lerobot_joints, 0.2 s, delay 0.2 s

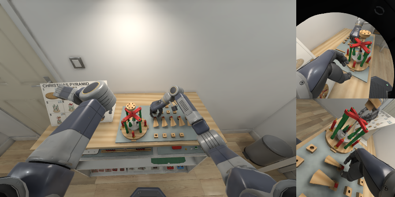R joints 13 55 -40 56 67 -89 -69, 559 -49 55, 0 0 -100, -5 100 0, 13, tips 15 27 125, 15 67 126, 6 43 75, -10 40 66, -21 39 60. L joints -3 92 108 64 -69 -115 -87, 497 255 152, -43 -44 -79, -72 70 0, 28, tips 15 -25 125, 24 -69 125, 7 -68 126, -10 -40 66, -22 -39 60. Torso joints 633. Base. Camera 119 1 621, 74 0 -67, 1 -100 0
{"right_j1.pos": 12.6, "right_j2.pos": 54.6, "right_j3.pos": -39.9, "right_j4.pos": 56.4, "right_j5.pos": 67.4, "right_j6.pos": -88.7, "right_j7.pos": -69.0, "right_grip.pos": 13, "right_thumb_x.pos": 15.0, "right_thumb_y.pos": 27.0, "right_thumb_z.pos": 124.7, "right_index_x.pos": 15.5, "right_index_y.pos": 66.6, "right_index_z.pos": 125.7, "right_middle_x.pos": 6.3, "right_middle_y.pos": 43.2, "right_middle_z.pos": 74.5, "right_ring_x.pos": -10.3, "right_ring_y.pos": 40.0, "right_ring_z.pos": 66.1, "right_little_x.pos": -21.1, "right_little_y.pos": 38.9, "right_little_z.pos": 59.6, "left_j1.pos": -2.8, "left_j2.pos": 92.0, "left_j3.pos": 108.3, "left_j4.pos": 63.8, "left_j5.pos": -68.6, "left_j6.pos": -115.4, "left_j7.pos": -87.4, "left_grip.pos": 30, "left_thumb_x.pos": 15.2, "left_thumb_y.pos": -25.1, "left_thumb_z.pos": 124.8, "left_index_x.pos": 24.2, "left_index_y.pos": -68.6, "left_index_z.pos": 125.3, "left_middle_x.pos": 6.6, "left_middle_y.pos": -68.3, "left_middle_z.pos": 125.7, "left_ring_x.pos": -9.6, "left_ring_y.pos": -40.1, "left_ring_z.pos": 66.1, "left_little_x.pos": -21.5, "left_little_y.pos": -39.4, "left_little_z.pos": 59.6, "t1.pos": 633.2, "forward.pos": 0.0, "left.pos": 0.0, "turn_left.pos": 0.0}

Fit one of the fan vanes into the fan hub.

{"right_j1.pos": 12.5, "right_j2.pos": 54.0, "right_j3.pos": -40.1, "right_j4.pos": 56.4, "right_j5.pos": 67.2, "right_j6.pos": -88.3, "right_j7.pos": -69.2, "right_grip.pos": 9, "right_thumb_x.pos": 15.1, "right_thumb_y.pos": 30.6, "right_thumb_z.pos": 124.3, "right_index_x.pos": 15.5, "right_index_y.pos": 63.1, "right_index_z.pos": 125.2, "right_middle_x.pos": 6.3, "right_middle_y.pos": 43.3, "right_middle_z.pos": 74.7, "right_ring_x.pos": -10.4, "right_ring_y.pos": 40.0, "right_ring_z.pos": 65.9, "right_little_x.pos": -20.9, "right_little_y.pos": 38.9, "right_little_z.pos": 59.6, "left_j1.pos": -2.8, "left_j2.pos": 92.0, "left_j3.pos": 108.3, "left_j4.pos": 63.8, "left_j5.pos": -68.6, "left_j6.pos": -115.4, "left_j7.pos": -87.4, "left_grip.pos": 30, "left_thumb_x.pos": 15.4, "left_thumb_y.pos": -25.2, "left_thumb_z.pos": 124.8, "left_index_x.pos": 24.2, "left_index_y.pos": -68.7, "left_index_z.pos": 125.3, "left_middle_x.pos": 6.6, "left_middle_y.pos": -68.3, "left_middle_z.pos": 125.7, "left_ring_x.pos": -9.7, "left_ring_y.pos": -40.1, "left_ring_z.pos": 66.2, "left_little_x.pos": -21.2, "left_little_y.pos": -39.4, "left_little_z.pos": 59.0, "t1.pos": 633.2, "forward.pos": 0.0, "left.pos": 0.0, "turn_left.pos": 0.0}
